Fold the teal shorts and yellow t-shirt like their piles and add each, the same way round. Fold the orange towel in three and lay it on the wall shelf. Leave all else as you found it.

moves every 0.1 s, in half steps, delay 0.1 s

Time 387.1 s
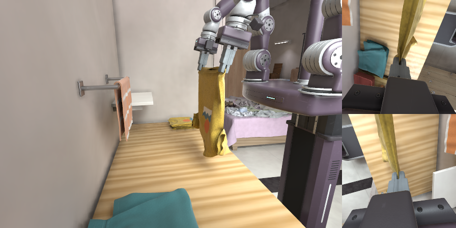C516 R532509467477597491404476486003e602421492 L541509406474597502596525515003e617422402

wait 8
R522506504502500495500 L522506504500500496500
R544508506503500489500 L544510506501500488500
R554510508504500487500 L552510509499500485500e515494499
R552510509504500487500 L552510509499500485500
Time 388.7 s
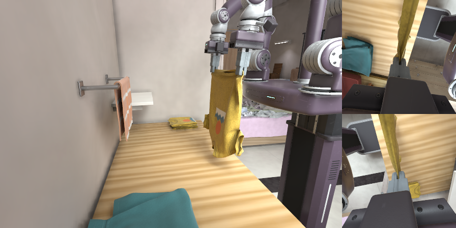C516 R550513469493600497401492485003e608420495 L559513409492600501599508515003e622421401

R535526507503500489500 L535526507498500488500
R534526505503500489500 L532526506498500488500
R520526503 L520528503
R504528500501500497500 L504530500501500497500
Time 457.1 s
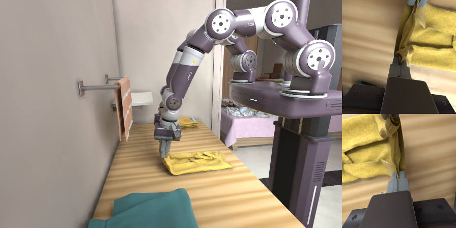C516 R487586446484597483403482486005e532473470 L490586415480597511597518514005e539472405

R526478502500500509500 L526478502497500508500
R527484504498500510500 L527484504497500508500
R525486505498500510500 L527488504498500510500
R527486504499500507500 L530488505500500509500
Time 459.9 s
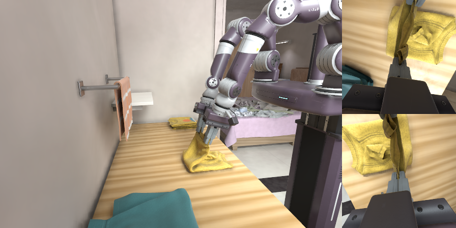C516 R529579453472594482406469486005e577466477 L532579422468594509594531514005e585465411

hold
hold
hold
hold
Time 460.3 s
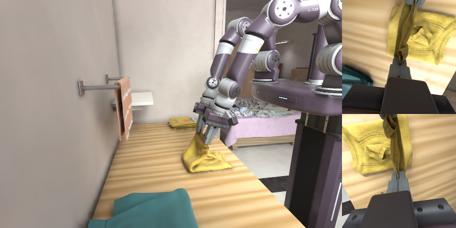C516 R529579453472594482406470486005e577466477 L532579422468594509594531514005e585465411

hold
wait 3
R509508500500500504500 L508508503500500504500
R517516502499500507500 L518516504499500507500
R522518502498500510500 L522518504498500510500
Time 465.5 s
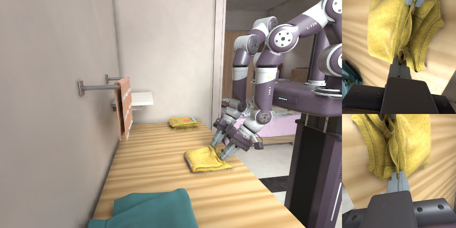C516 R546599455445581478419442488005e585484472 L550599425441580505580558512005e592484420

Re502500504 Le453496518
Le454498515
R503502501e501500502 Le455500517
Re496498497
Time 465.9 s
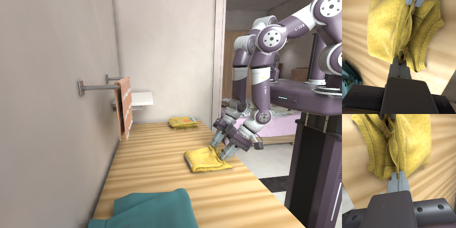C516 R546599455445581478419442488005e585484473 L550599425441581505580558512005e582484423

Re497500499 Le455506517
Re501500502 Le447506519
Le456508514
Le464508512
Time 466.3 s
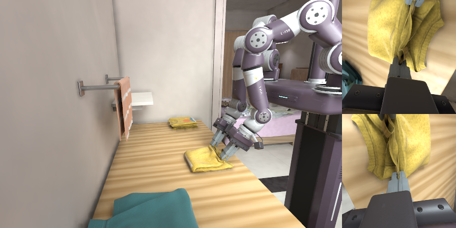C516 R546599455445581478419442488005e585484472 L550599425441581505581558512005e574485426

Le464508512
Le462508513
Re501500502 Le431518527
R502502499500500500525e501502502 L500502500500500500525e423518529
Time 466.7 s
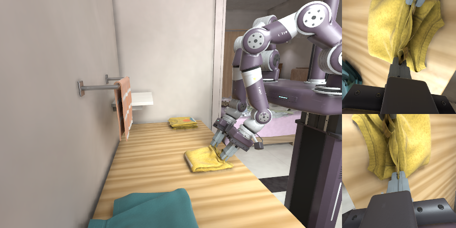C516 R546599455445581478419442488005e585484472 L550599425441580505580558512005e570485428

R502502499501498497500 L503502501501500497500e453510513
R504500500502498495500 L504502500503502496500
R509502500500498491500 L512504501505504493500
R510504502498498488500 L514504502508504489500
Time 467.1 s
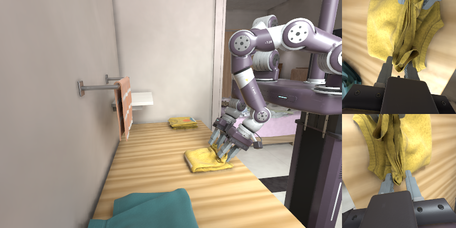C516 R547599455449583477417445487030e584483473 L551599425445583507583554512030e564486428

R510504502497498486500 L513502502509504486500
R510504502499498485500 L513502502508502485500
R514502502502500486500 L516504501503500485500
R517502502504502487500 L519504501501500484500
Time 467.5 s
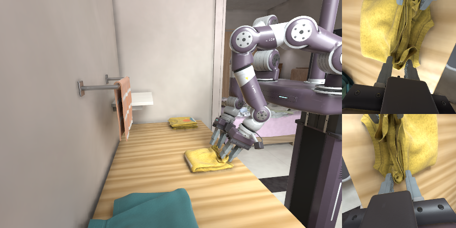C516 R549599455457587476412454487030e583481475 L553599426453587512588546513030e563483424

R517504502506500486500 L520504503499498485500
R520504503508500485500 L517504502497498486500
R520504503506502486500 L517502502497498486500
R516500501506502486500 L517498502499498485500
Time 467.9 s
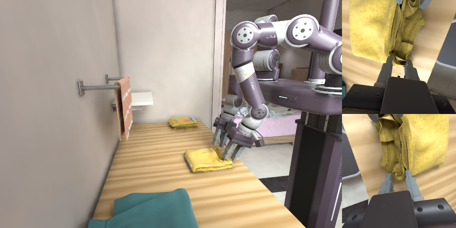C516 R553599456467592481408464485030e583478473 L557599426463592511592536514030e564479425

R512486501506502486500 L514486502498498483500
R507474501507502487500 L507474501496498484500
R507468501509502486500 L507468501496500484500
R503470501509500486500 L504468500496500484500
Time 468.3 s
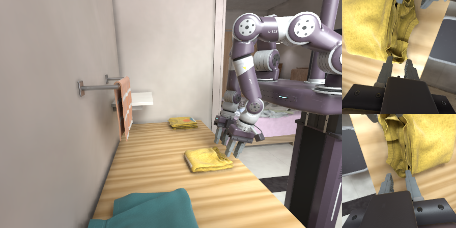C516 R555595457476596486404474486030e583472473 L559595427474596508596525515030e566470425

R490474503507500487500 L496468497494498485500
R480480508505502488500 L491468496495498487500
R476480510506502490500 L491470496495500487500
R475480508506500490500 L491470496494500485500
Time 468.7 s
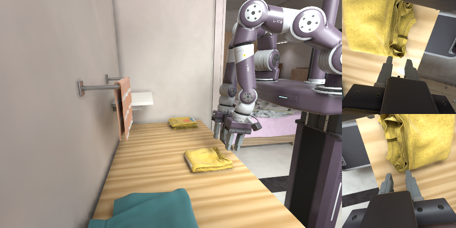C516 R553589458485598491402484485030e582467475 L559587426484599505598515515030e570461423

R478482509506500490500 L489470497497500486500
R480482508507500492500 L490472494495500487500
R480484508505500493500 L490474489494498488500
R479484507505502493500 L492474493496498488500
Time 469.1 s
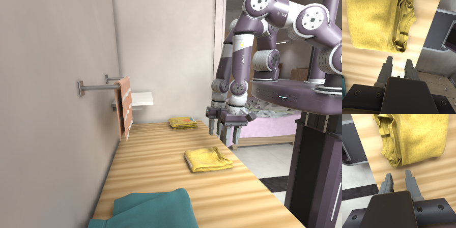C516 R547584460492600496402492485030e579465476 L556580424496600501599504515030e572455420

R478490496505500493500 L491476487500500491500
R475498482 L491482469
R475506473 L490486455499500498500
R473508469500500500500 L491486453
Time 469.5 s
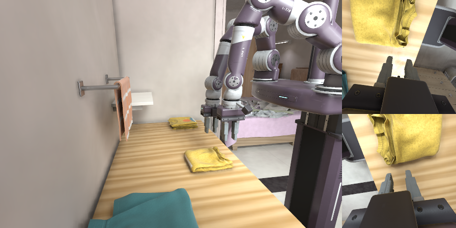C516 R541582457496600498401496484030e576466474 L554575418500600501599500515030e573451415

R471506470 L491486453
R474506471501500497500e463502472 L491486453e505494479
R474506471 L491486453
R474508471 L491486453
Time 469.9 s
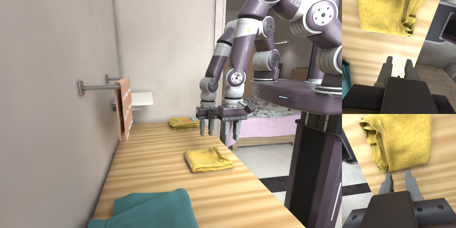C516 R536583451498600499401498484030e569468468 L552572409500600500599500515030e575449407

R474506471500500500500 L492484455
R472506472 L492484455
R472506472500500500500 L491486453500500500500
R474506471 L489486454
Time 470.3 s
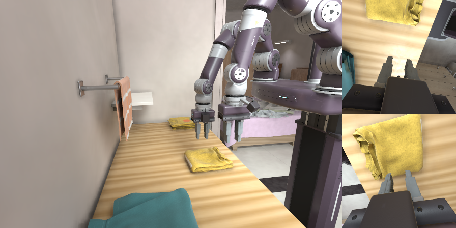C516 R530584445498600500401498484030e566473465 L550568399500600500599500515030e577447399

R474506471500500500500 L489486454
R474506471499500498500 L492486455
R472506472 L492486455
R472506472500500500500 L489486454
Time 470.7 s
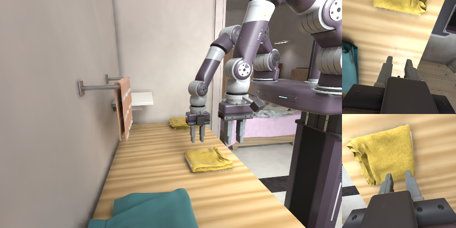C516 R523585438500600500401500484030e563478462 L548564388500600501599500515030e579445393

R480506479 L493490465
hold
L502500499
hold
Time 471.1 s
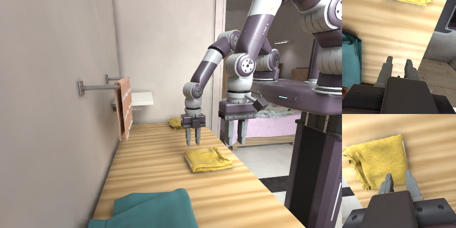C516 R520586434500600500401500484030e562481460 L546562382500600501599500515030e579445390

R503502501500502500524
R500502500500516500500 L503502501
R499502498500536500500
R500504500500550500500
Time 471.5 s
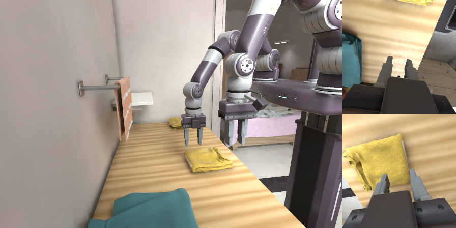C516 R519586434500600500400500493054e562481460 L546562382500600500599500515030e579445390

R500504500500556500500
R500504500500556500500
R499504498500554500500
R499504498500554500500
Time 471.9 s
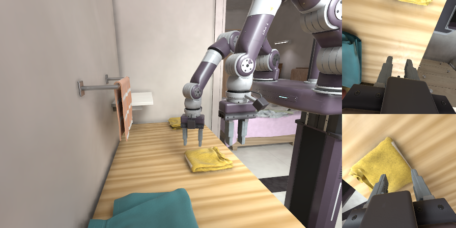C516 R519587434500600500406500535054e562482460 L546562382500600500599500515030e579445390

R500504500500554500500
R500504500500554500500
R500504500500554500500
R500506500501558502500
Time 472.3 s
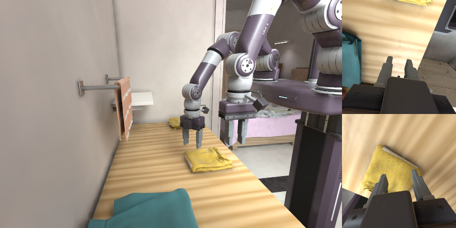C516 R519587434501600500428501570054e561483460 L546562382500600500599500515030e579445390

R497506499501564502500
R499508498500568500500
R499510498500568500500
R497508499500568500500
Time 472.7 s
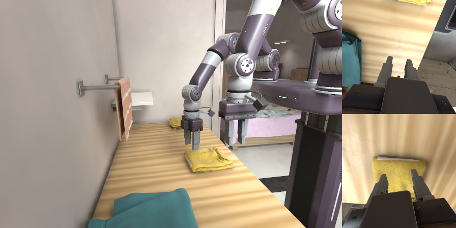C516 R518589433500600500470500595054e561485459 L546562382500600500599500515030e579445390

R497508499500568500500
R500508500500568500500
R500508500501568502500
R500508500501568502500
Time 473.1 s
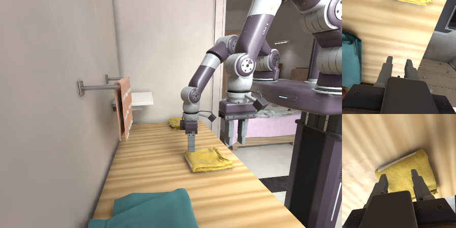C516 R517590433500600500528500596054e560486459 L546562382500600500599500515030e579445390

R499512498498568501500
R499512498498568501500
R500512500500568500500
R500512500501568502500
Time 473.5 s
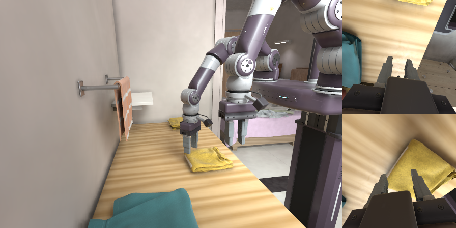C516 R517593433500600500572500569054e560488459 L546562382500600500599500515030e579445390

R498512501501568502500
R500512500500568500500
R500512500500566500500
R500510500500548500500
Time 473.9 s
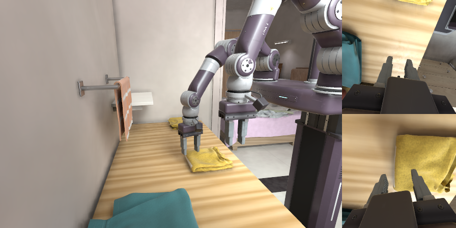C516 R517595432500600500595500530054e559490459 L546562382500600500599500515030e579445390

R501506502500522500500
hold
hold
R502502499
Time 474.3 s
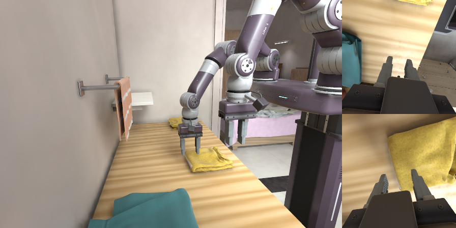C516 R516596433500600500599500514054e559491459 L546562382500600500599500515030e579445390

R502514499
R503528501
R501532502
R501532502
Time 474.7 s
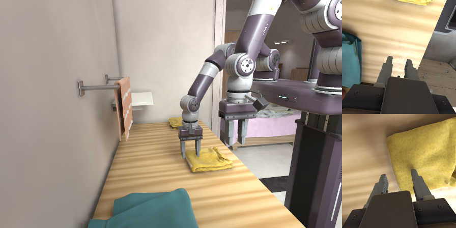C516 R516601432500600500599500515054e558495458 L546562382500600500599500515030e579445390

R503534501499498503500
R503532501
R503518501
R503506501500500500500
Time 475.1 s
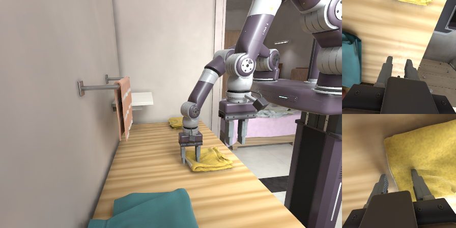C516 R517606432500600500599500515053e558500458 L546562382500600500599500515030e579445390

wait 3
R501504502
R501508502
R501510502
R503510501
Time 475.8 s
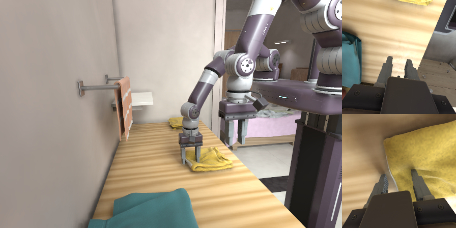C516 R516607432500600500599500515054e558501458 L546562382500600500599500515030e579445390

hold
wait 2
R501510502
hold
hold
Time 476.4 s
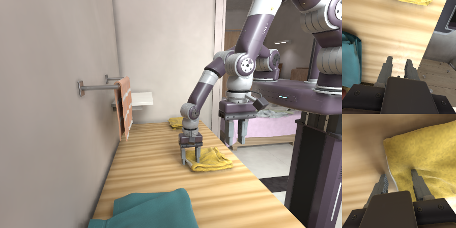C516 R516607432500600500599500515054e558501458 L546562382500600500599500515030e579445390

hold
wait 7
R503508501499500503460
R507508501499500503460
R508508503499500503460
